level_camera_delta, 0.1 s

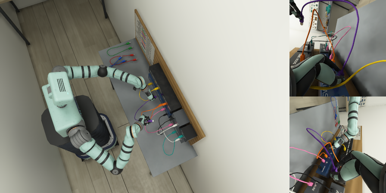R 60 1464 367, 71 71 3, -4 0 100, 3, tips 13 29 105, 13 51 105, 5 38 53. L 103 1607 593, 49 85 19, -40 3 92, 4, tips 12 -28 104, 13 -50 105, 5 -38 53. Base. Camera 2576, 2 94 35, 100 -2 0

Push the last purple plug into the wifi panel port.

R500500500500500500497t501512497i502489496m500500500 L505500502499500500496t502487496i502513496m500500500 B500500500
